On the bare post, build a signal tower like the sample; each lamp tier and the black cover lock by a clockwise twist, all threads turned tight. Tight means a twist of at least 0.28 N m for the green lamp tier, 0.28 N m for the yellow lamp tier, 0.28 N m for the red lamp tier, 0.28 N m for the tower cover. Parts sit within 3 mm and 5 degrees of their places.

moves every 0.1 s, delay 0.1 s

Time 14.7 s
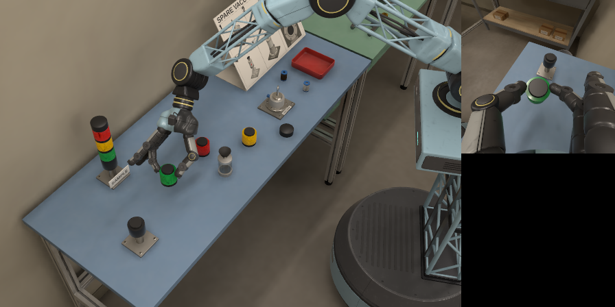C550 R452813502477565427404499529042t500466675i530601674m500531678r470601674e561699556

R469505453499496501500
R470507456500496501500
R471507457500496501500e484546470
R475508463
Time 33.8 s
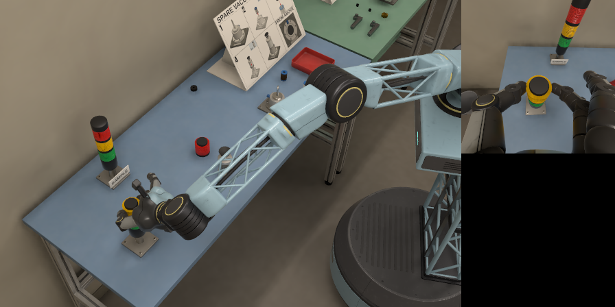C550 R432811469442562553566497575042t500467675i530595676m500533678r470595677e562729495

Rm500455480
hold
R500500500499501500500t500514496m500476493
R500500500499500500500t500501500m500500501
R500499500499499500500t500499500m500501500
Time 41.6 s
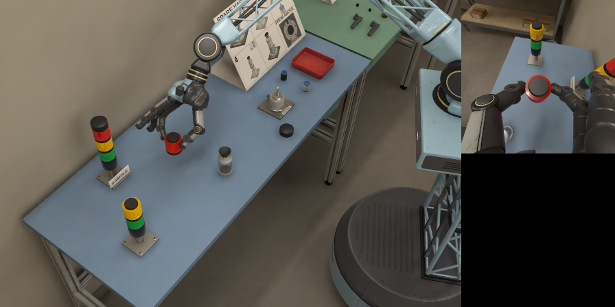C550 R457800521464568436412499548042t500466675i530603673m500532677r470595676e578704611

R477481452500495501500i500495502
R477484451500495500500i500494503
R476487450500495500500
R475491451500495501500i500495502
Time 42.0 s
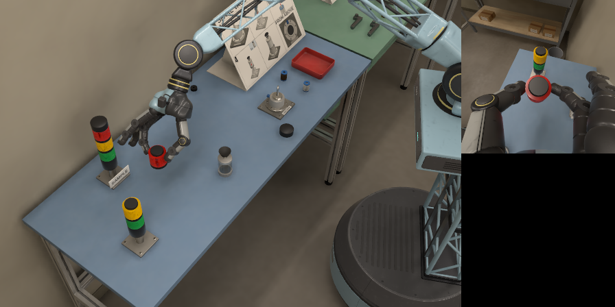C550 R447793501470568434408499540042t500466675i530598675m500532677r470594676e568706596

R475494450499495501500
R476498451499495501500
R476503453500495501500e476531455
R479506460500496501500e480531460
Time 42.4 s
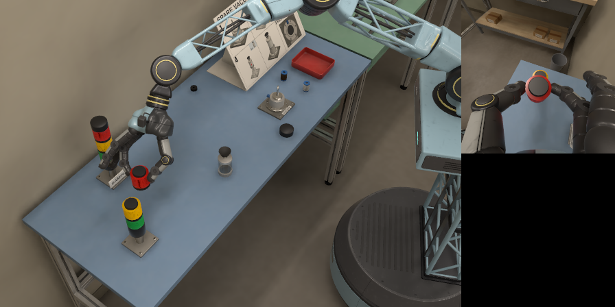C550 R437791481475568431406499533042t500466675i530594676m500532677r470594676e558714578

R484508470500497501500
R490505482
R495501492
hold
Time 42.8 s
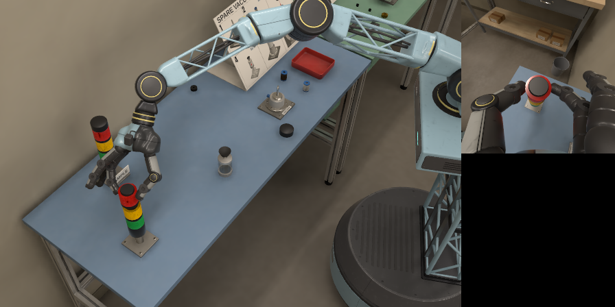C550 R431794470478568430404498529042t500466675i530594676m500532677r470594676e551725564

hold
R501500501500500500500
hold
hold
R501502502
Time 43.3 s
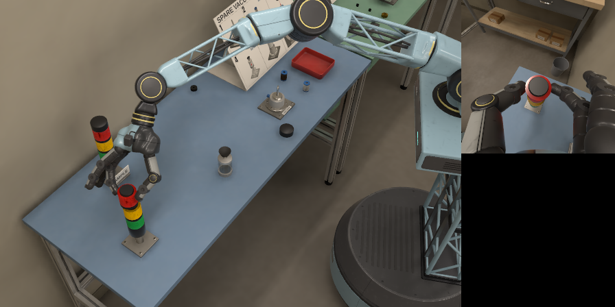C550 R431794470477568430404498529042t500466675i530594676m500532677r470594676e551725564

R501504504
R501507504
R500508502
R500509500
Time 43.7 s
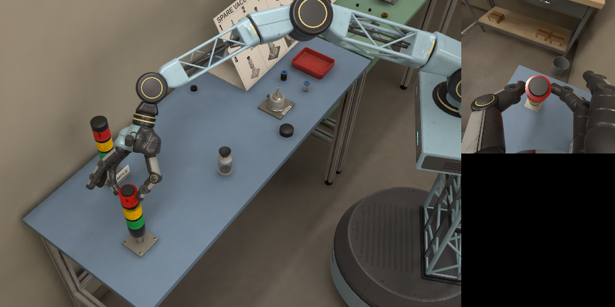C550 R431796471477568430404498529042t500466675i530594676m500532677r470594676e551726565

R500508500
hold
R500502500
hold
hold
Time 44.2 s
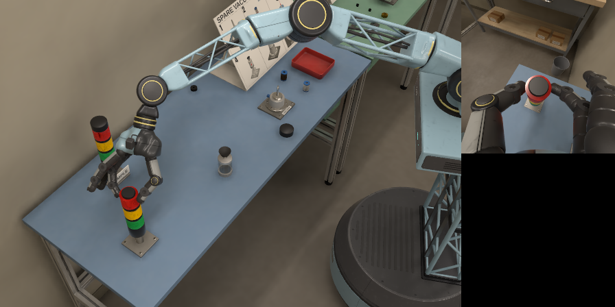C550 R431798471477568430404498529042t500466675i530594676m500532677r470594676e551727565

R500502500500506500500
R501502499500513500500
R501502499500518500500
R501502499500520500500
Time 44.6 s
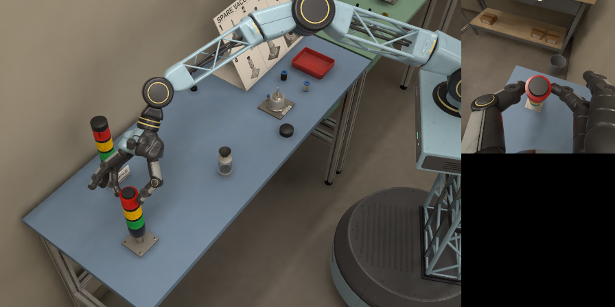C550 R432798471470568433408498539042t500466675i530594676m500532677r470594676e552723566

R502502498501521500500
R502502498501521500500
R502502498500521500500
R502502498500521500500
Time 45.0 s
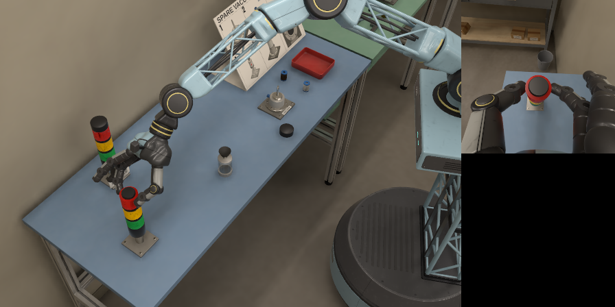C550 R432798471453568444423499564042t500466675i530594676m500532677r470594676e558708563

R502502498501521500500
R502502497501521500500
R501502498501520500500e519475441
R501502498501518500500
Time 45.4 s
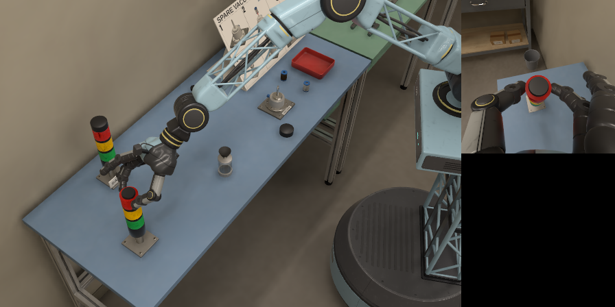C550 R432798471439568459444499583042t500466675i530594676m500532677r470594676e564695546

R501502498501516500500
R501502498501516500500
R501501498501516500500e520496441
R501502498501516500500
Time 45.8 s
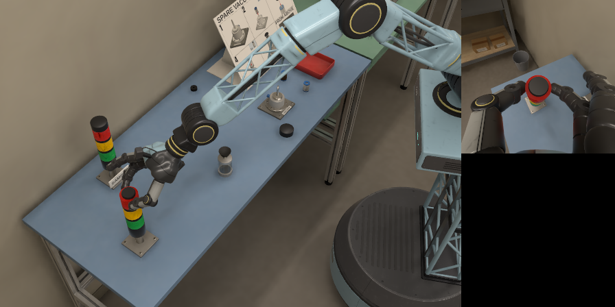C550 R432799471431568474463499593042t500466675i530594676m500532677r470594676e571689524

R501502499500516500500
R501502498501516500500
R501502498501515500500
R501502498501516500500
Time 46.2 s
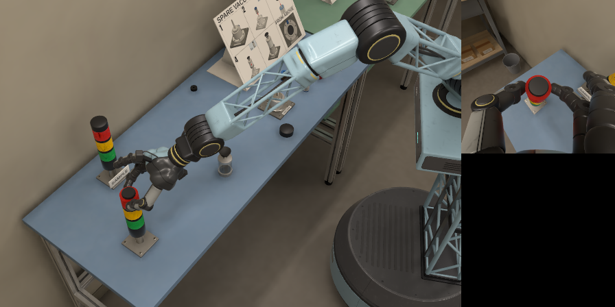C550 R433799470428568488482499598042t500466675i530594676m500532677r470594676e578690504

R501502497500518500500
R501502497501520500500
R501502497501521500500
R500502497501522500500
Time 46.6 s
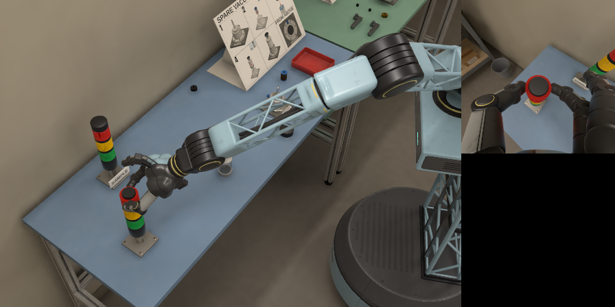C550 R433799470427568505506499600042t500466675i530594676m500532677r470594676e585698483

R500502497500522500500
R501501497500518500500
R501501498501512500500
hold
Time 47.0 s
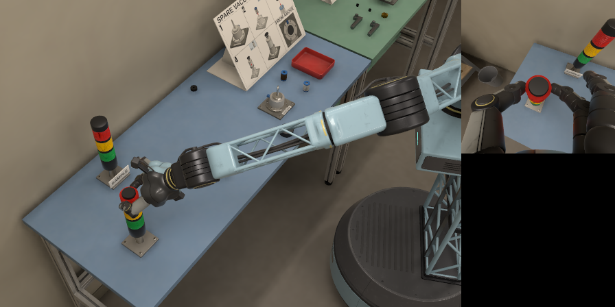C550 R432799470431568523531499595042t500466675i530594676m500532677r470594676e589712467

R501501499500503501500
hold
hold
R501501500500501500500t500522493m500465487
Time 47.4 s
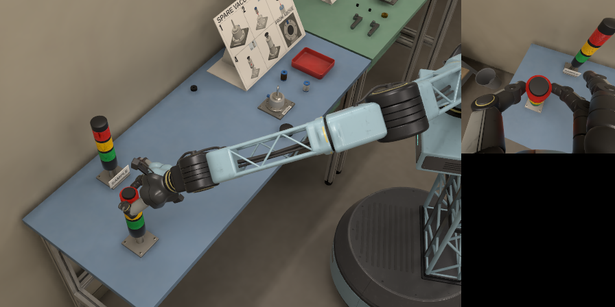C550 R432799469431568526533498594042t500467675i530594676m500533678r470594676e590715465

R501500500500500500500t500509498m500486497
R501499500499500500500t500499500m500500501
R501498500499499500500m500500499
R501495500t500499500m500500499
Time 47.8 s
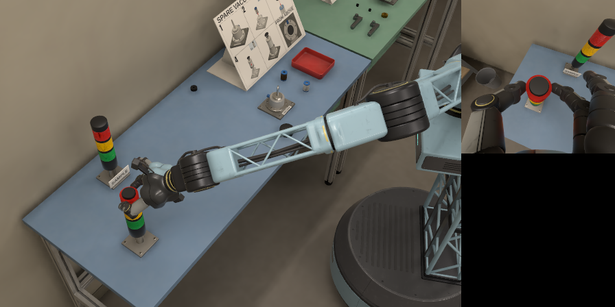C550 R433799469431568525532498595046t500465675i530594676m500534679r470594676e590715465

R503492500m500500499
R513493501500501499500t500498500m500501500
R525496502500503499500t500493500i500509496m500505500r500509496
R539500508500506500500t500488500i500519490m500509500r500517491
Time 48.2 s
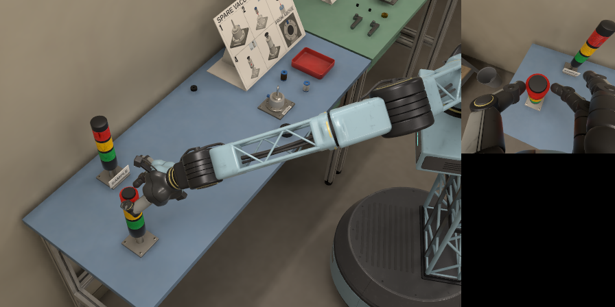C550 R436796469431568524532498595049t500463676i530594676m500536678r470594676e592712465

R548504515500508500500t500488500i500520489r500517490
R550509522500509499500t500494500i500516489r500516489
R548510527500509499500i500512491r500514489
R546513530501509499500i500509493r500511492
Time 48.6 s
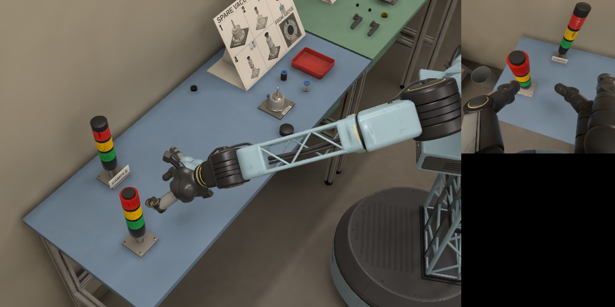C550 R454798476434568531541499591068t500452676i530616664m500544678r470615665e605705458

R545515531501509499500i500506495m500501500r500507495
R543516533501509498500r500503497
R541516536500509498500
R540517537500509499500i500501499r500501499
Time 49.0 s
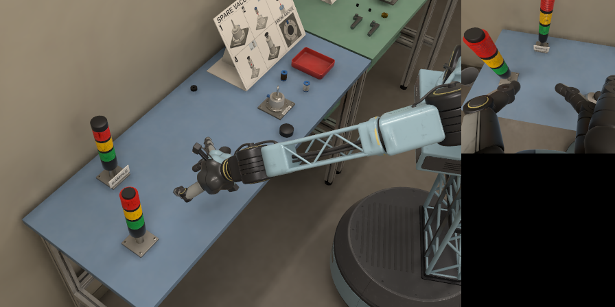C550 R470803487438569537550498587068t500452676i530624658m500544678r470624658e617703452

R539517537501509499500r500503497
R538518537501509499500r500503497
R537518538501509499500r500505496
R537518539500509499500
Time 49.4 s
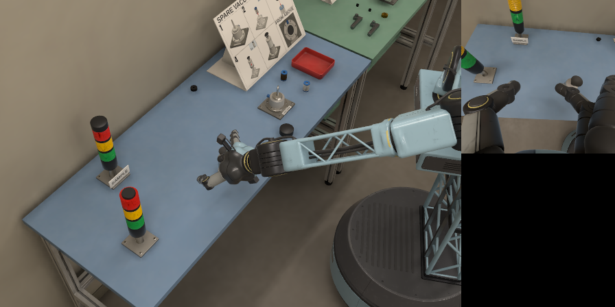C550 R487810502443569544560498580068t500452676i530624658m500545678r470621661e623703449

R537519539500509498500r500505496
R535519539500509499500
R535519539501508499500r500501499
R534519540501508499500
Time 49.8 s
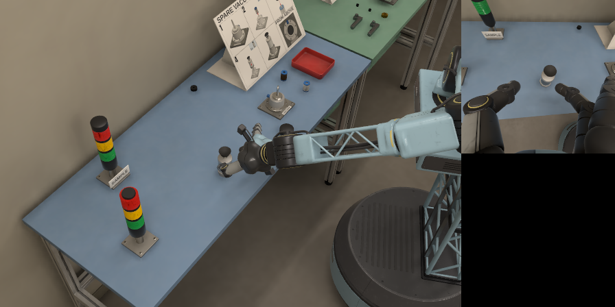C550 R503818519450570551570498572068t500452676i530623658m500545678r470625657e626704447

R534519541500509499500
R533519542500509499500
R533518541500508499500
R533518541500507499500
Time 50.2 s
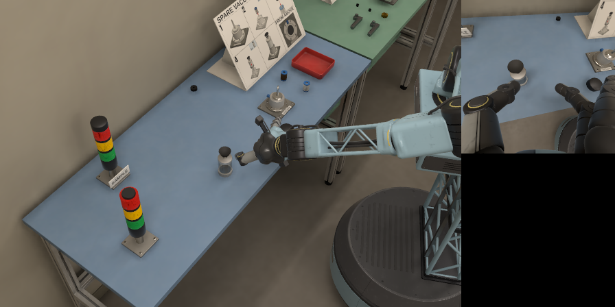C550 R517826536457570557577497563068t500452676i530623658m500545678r470625657e624706447

R533518542500507499500
R532518543500505499500
R532518543501503499500
R532518544500502499500
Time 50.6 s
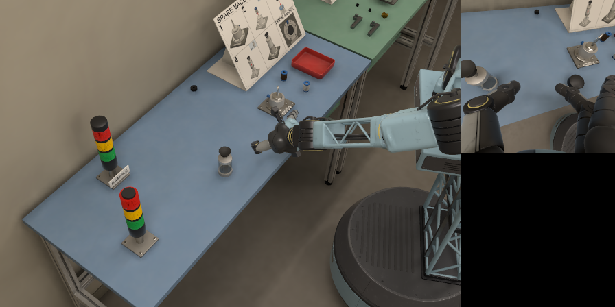C550 R531833553461570560582496557068t500452676i530623658m500545678r470625657e618706450

R531517543
R529516543
R527515540
R522512532
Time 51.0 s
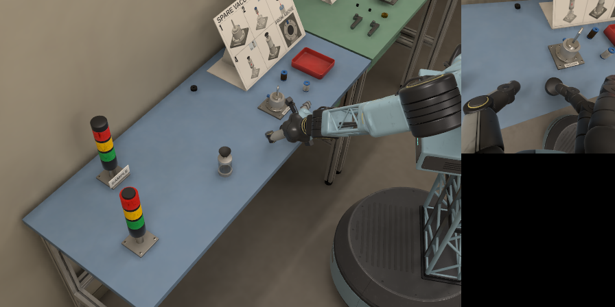C550 R543840570463570560583496556069t500452676i530623658m500545678r470625657e605704459

R516508523e478503516
R509504513e488504507
Re496502502
hold
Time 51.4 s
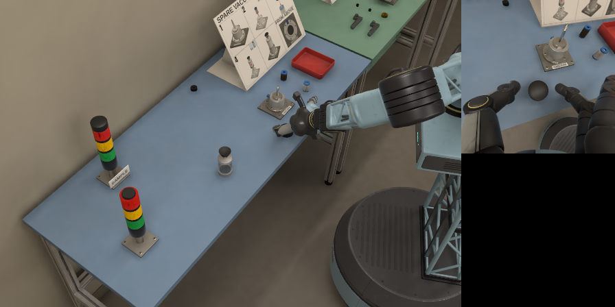C550 R549843578463571560583496556069t500452676i530623658m500545678r470625657e595704466

R500500500
hold
R500505501t500503500m500497500e496502502
R500512503i500501499m500495500r500499500e488506507
R500517504t500512499i500498501m500482497r500496503e484510508
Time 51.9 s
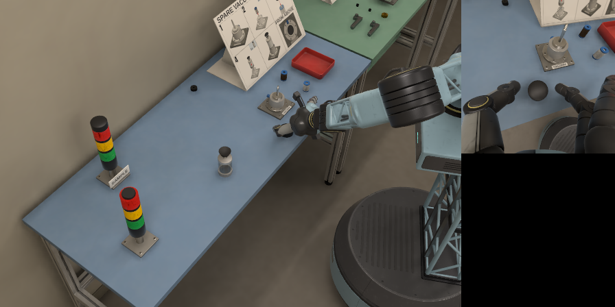C550 R549844578463571560583496556068t500453676i530623658m500544678r470625657e595705466

R500518503t500502500i500501498m500499500r500501499e485513505
R501515501t500501501i500504496m500503501e490513501
R500511501t500498501i500503497e493510500
R501507501e495506502
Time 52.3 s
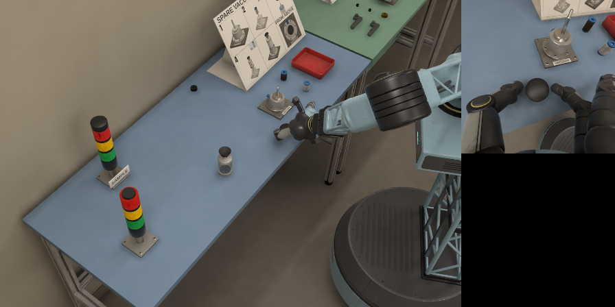C550 R549851579463570560583496556056t500458676i530619662m500538678r470624657e589710468

Ri500503497e497502502
Ri500506494
R500501500
hold
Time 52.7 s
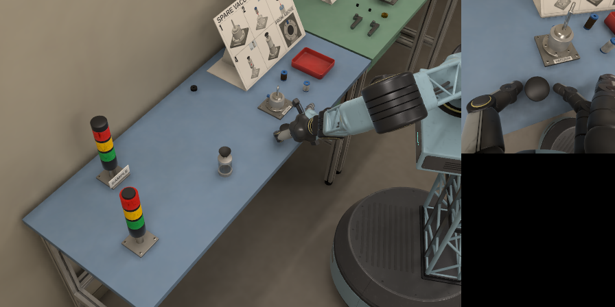C550 R550853580463571560583496556060t500457676i530618662m500540678r470625656e588711469

Rt500502500m500498500
Rt500505500m500495500
Rt500509500m500491500
Rt500512500m500489500
Rt500513500m500489500
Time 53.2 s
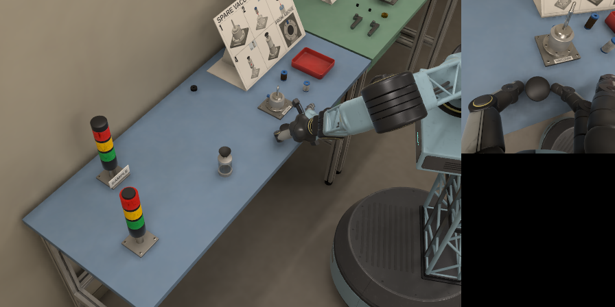C550 R549853580463571560583496556052t500460676i530619662m500536678r470625656e588711469

Rt500508498i500505496m500489497r500498502
Rt500517494i500502499m500472490r500493506
Rt500527489i500497502m500458480r500493506
R499499499t500528489i500492506m500458481r500492506
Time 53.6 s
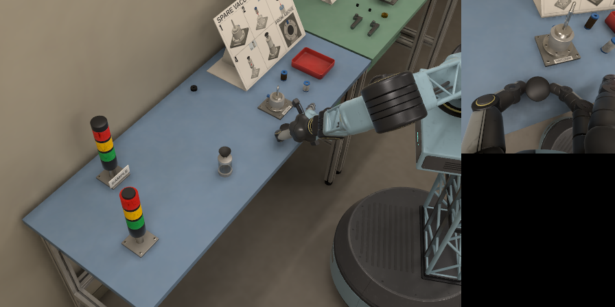C550 R549853580463571560583496556042t500465676i530620661m500531678r470621660e588711469

R492493493t500530489i500492506m500457481r500492506
R483486485i500492506r500492506
R474479475i500492505r500492505
R467473468i500492505r500492505
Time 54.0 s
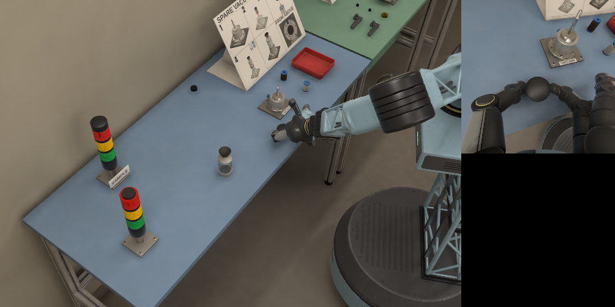C550 R545849576463571560583496556041t500466676i530611668m500531678r470612667e591709467

R464470464i500493504r500492505
R463470464i500493504r500492505
R463471465r500492505
R463471465i500496502r500494503
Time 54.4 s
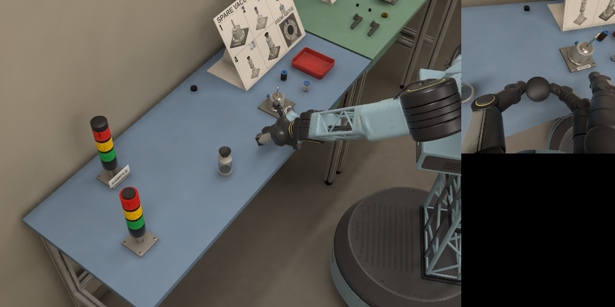C550 R530837562463571560583496556041t500466676i530602673m500531678r470602673e605706457

R463471465501498500500
R463471465501496501500i500497501
R463471465500491501500i500497501r500498501
R465472466500486501500
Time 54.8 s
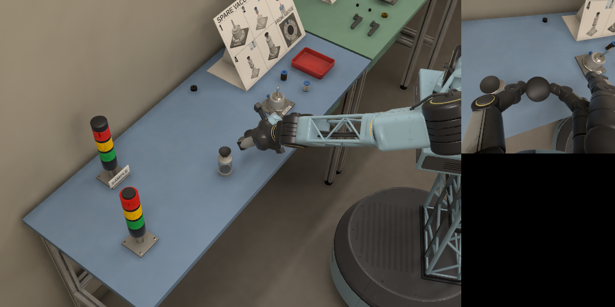C550 R517827549462571560581495558041t500466676i530598675m500531678r470597676e615708450

R467473470500482500500i500497501r500498501
R470476473500480500500
R472478474500479501500
R473479475500479501500
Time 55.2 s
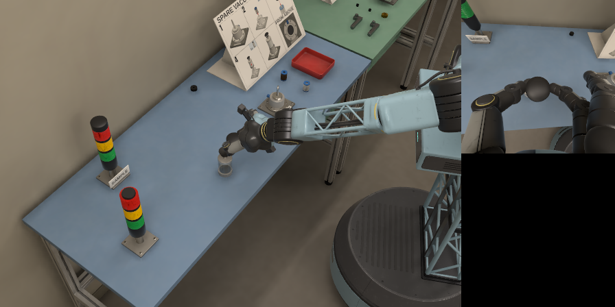C550 R501815535448571548564495577041t500466676i530594676m500531678r470595676e617697455

R473480474499479501500
R472480475499479500500
R472479475499479500500
R473479474499479500500
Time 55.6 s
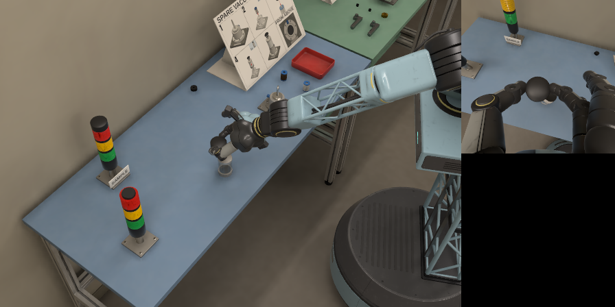C550 R490807524436571531539495592041t500466676i530594676m500531678r470595676e615682470

R472480474499479501500
R472481475499479501500e482473555
R475483477499481500500e482478553
R478485480499483500500e483482551
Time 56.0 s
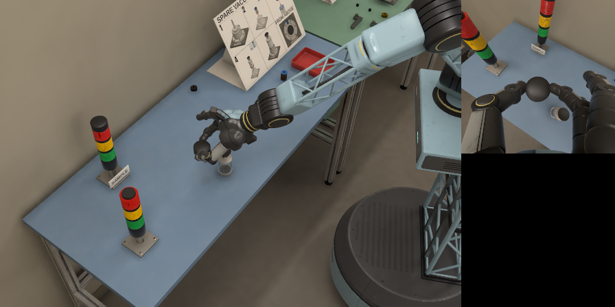C550 R478800513430570512512494599041t500466676i530594676m500531678r470595676e609670488

R480487482499484500500e483486550
R481489483499485500500e483489547
R482489484498487500500
R484490485498488500500
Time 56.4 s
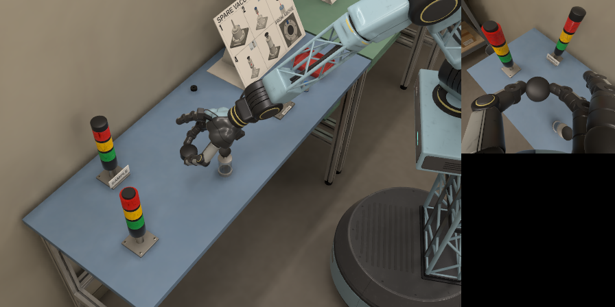C550 R470795505429570498491494599041t500466676i530594676m500531678r470595676e603665506

R484492486499488500500
R484492486499488500500
R485493486499489499500
R486493487499489499500
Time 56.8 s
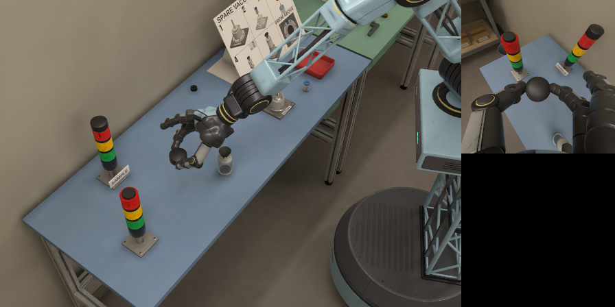C550 R463791499430570486476495597041t500466676i530594676m500531678r470595676e597664521

R485493486499489500500
R485494486499489500500
R485495486499489500500
R484495487499489500500
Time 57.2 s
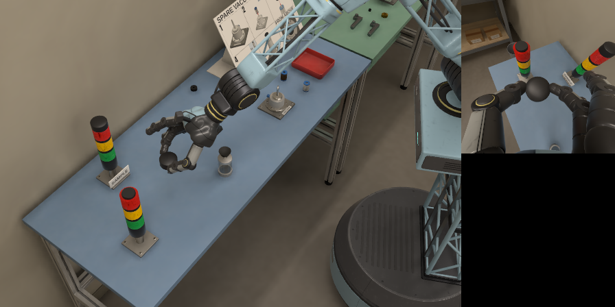C550 R457788493433571477462495592041t500466676i530594676m500531678r470595676e590666536

R481494484499487500500
R479495481499485500500e471529549
R476495479499484500500e469536545
R473496475499482499500e465544541
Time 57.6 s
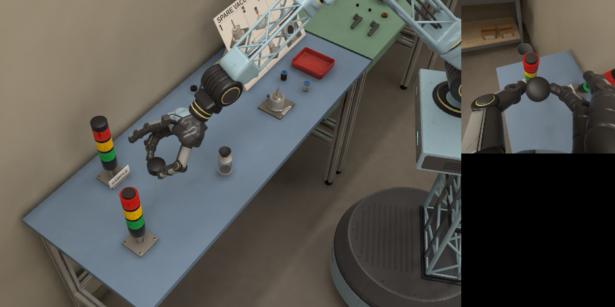C550 R449786486439571465446494584041t500466676i530594676m500531678r470595676e581674553

R470497474499481499500e462552534
R468501474498481500500e463556522
R471504475498481500500e466556509
R477506479498484500500e472548502
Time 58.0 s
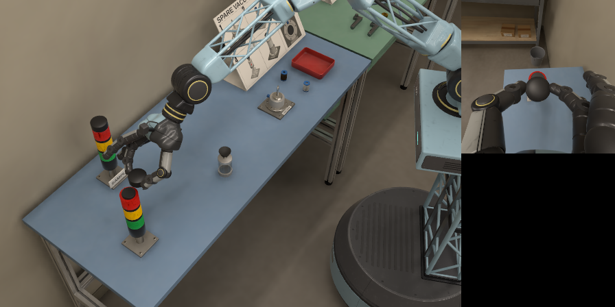C550 R437785475450571451427495568041t500466676i530594676m500531678r470595676e567692565

R483506485499489500500e479538500
R491504492499494501500e488523501
hold
hold
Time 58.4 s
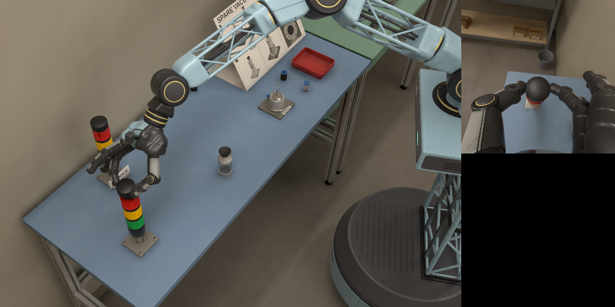C550 R431787470457571444418495557041t500466676i530594676m500531678r470595676e558708565

hold
hold
R501503501
R502505503
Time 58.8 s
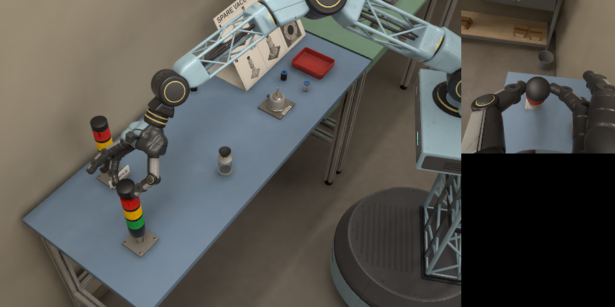C550 R431787470457570443418495557041t500466676i530594676m500531678r470595676e558708565

R501508503
R501509502
R500509500
R500508500
